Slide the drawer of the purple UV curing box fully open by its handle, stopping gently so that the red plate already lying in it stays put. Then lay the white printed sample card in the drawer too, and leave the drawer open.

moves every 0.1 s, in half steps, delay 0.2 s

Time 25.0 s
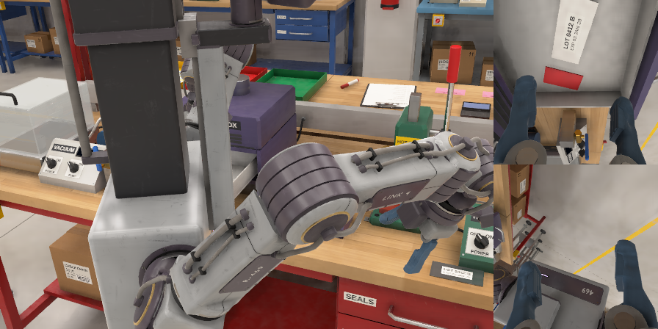C527 R552624419461586534525545414072e512570369 L458653590486598513432500426072e488572532

hold
hold
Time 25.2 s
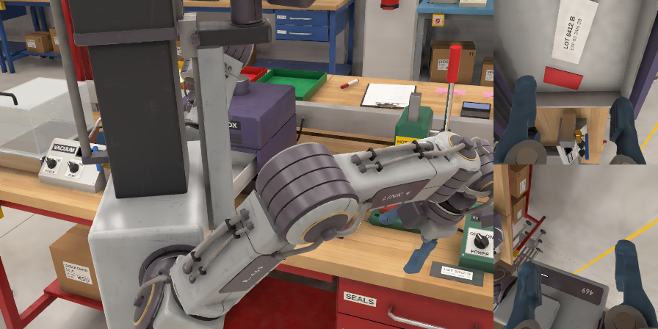C527 R552624419461586534525545414072e512570369 L458653590486598513432500426072e488572532

done
